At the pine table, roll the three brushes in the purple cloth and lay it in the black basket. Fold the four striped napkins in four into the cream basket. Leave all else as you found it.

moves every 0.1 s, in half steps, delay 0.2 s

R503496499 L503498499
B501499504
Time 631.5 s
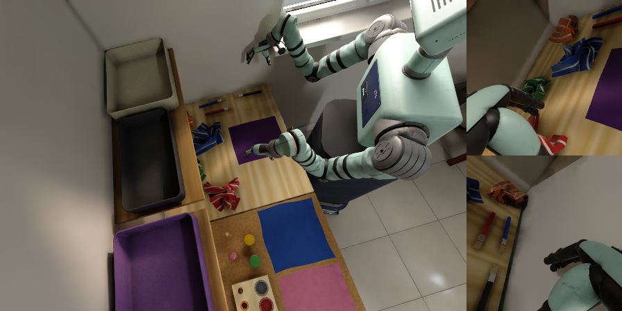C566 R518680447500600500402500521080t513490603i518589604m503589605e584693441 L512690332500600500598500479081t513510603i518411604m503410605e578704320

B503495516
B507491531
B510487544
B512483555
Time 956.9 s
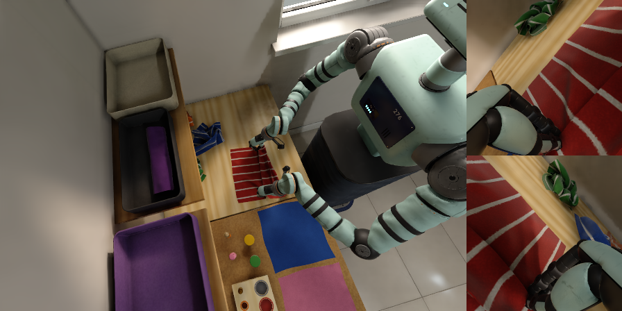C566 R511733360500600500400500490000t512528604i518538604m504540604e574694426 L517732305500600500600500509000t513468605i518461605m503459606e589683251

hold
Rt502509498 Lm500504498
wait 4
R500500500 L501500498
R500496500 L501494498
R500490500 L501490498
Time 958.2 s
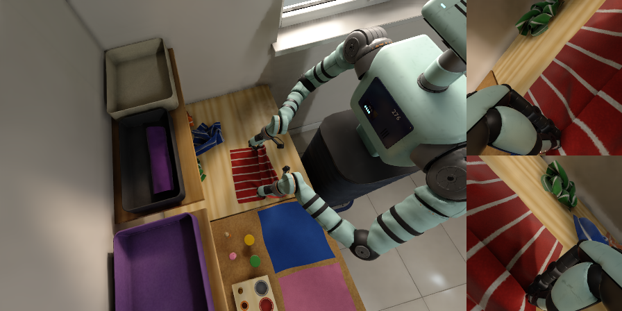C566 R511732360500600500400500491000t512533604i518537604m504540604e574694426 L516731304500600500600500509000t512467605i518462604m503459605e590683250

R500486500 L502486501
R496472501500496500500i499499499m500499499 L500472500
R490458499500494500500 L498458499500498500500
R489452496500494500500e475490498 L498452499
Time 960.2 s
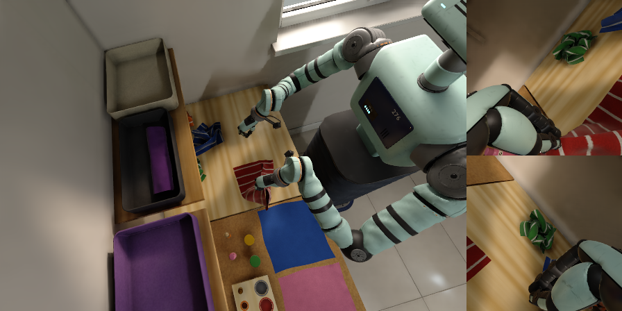C566 R500694358500600500404500472000t511533604i517540605m503540605e555686420 L513693303499600500599501514000t512467605i518462604m503459605e579674250

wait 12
R515516488500498500500t502504498i500498499m500500499
R529536478500496500500t502497500i500506501m500508501
R536542476499494502500t501488501i501517502m500514501
R536542476t501483501i501521501m500517501e523512508
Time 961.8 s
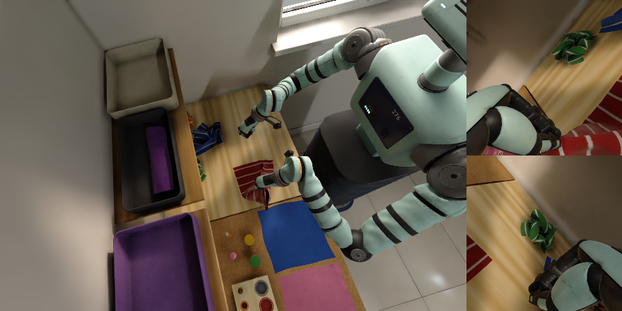C566 R502696357500600500404500471000t511533603i517540605m503540605e556687420 L513693303499600500599501514000t512467605i518462604m503459605e579674250

R535540478500496500500i500515500m500512500
R535542478500494500500i500510499m500511500
R534542476
R534542476498496499500
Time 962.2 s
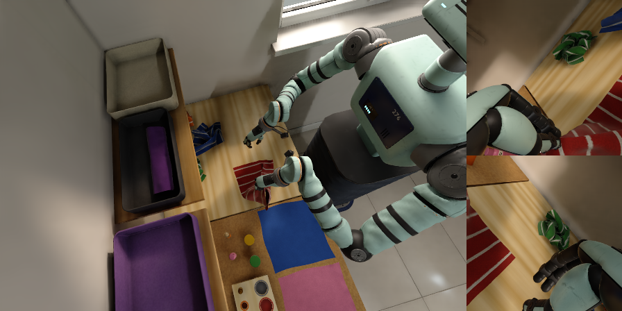C566 R509705352499600500405499468024t512520604i518558606m503556605e562690421 L513693303499600500599501514000t512467605i518462604m503459605e579674250

R533542477498494499500
R532540479500496500500
R521522488500498500500
R508506496
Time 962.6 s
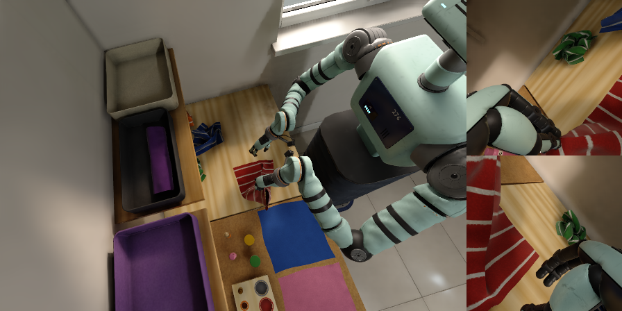C566 R516716347500600500407499464033t512516604i518562605m503562605e567693420 L513693303499600500599501514000t512467605i518462604m503459605e579674250

hold
hold
R499510497501504498500t500503500i500498500m500498500
R498524493501508496500t501505500
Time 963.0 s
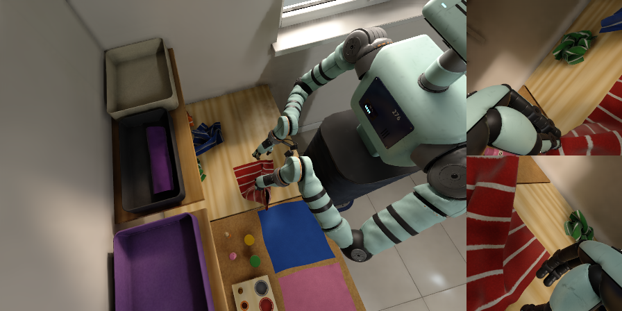C566 R519719345500600500407499463034t512516604i518562605m503563605e569693420 L513693303499600500599501514000t512467605i518462604m503459605e579674250

R499528491501508496500t500502500m500498500
R497528490501508496500t500505500i500497500m500498500
R496530492501510496500t500499500i500499500m500499500
R498528493501510496500
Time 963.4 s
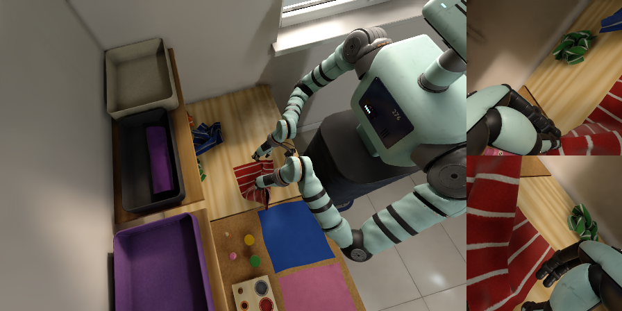C566 R518724344502600500405502468029t513519604i518561605m503561605e569694417 L513693303499600500599501514000t512467605i518462604m503459605e579674250

R499522496i500501500e494498494
R501514496
R501510498
R502508501
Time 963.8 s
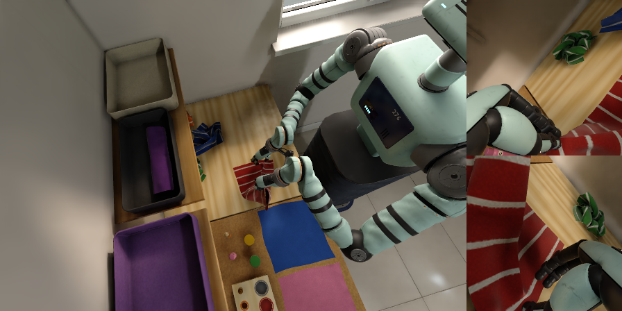C566 R517730342505600501404505473028t513519604i518560605m503560605e569695414 L513693303499600500599501514000t512467605i518462604m503459605e579674250

R502508501
R502506501
R502504501
R502506501m500501500
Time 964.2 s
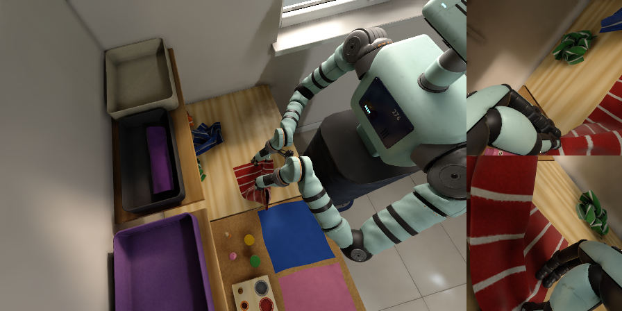C566 R517733342505600501404505473029t513518604i518560605m503560605e569695415 L513693303499600500599501514000t512467605i518462604m503459605e579674250

R502506501
hold
Rm500502501
Ri500501501
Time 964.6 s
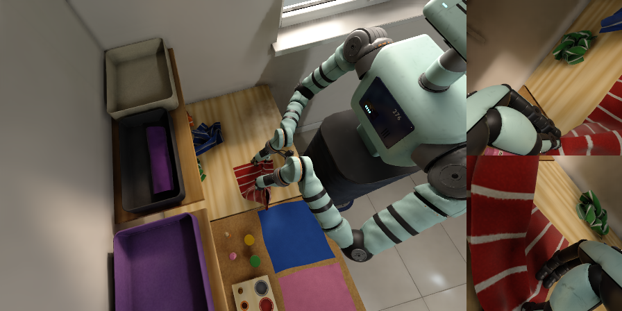C566 R517733342504600501404504473028t513518604i518559605m503559605e569695415 L513693303499600500599501514000t512467605i518462604m503459605e579674250

Rt500502500i500500501m500499501
Rt500504501i500497501m500496501
Rt500504500i500496500
Rt500504500i500495500m500495500
Rt500505500i500495500m500495500
Ri500495500m500495500
Rt500504500i500496500m500496500
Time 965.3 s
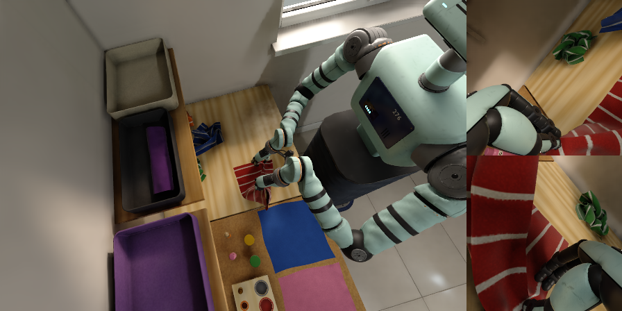C566 R517733342504600501404504473021t513522605i518556605m503555605e569695415 L513693303499600500599501514000t512467605i518462604m503459605e579674250

Rt500505500i500495500m500495500
Rt500506499i500496500m500496500
Ri500496500m500496500
Rt500506500i500495500m500495500
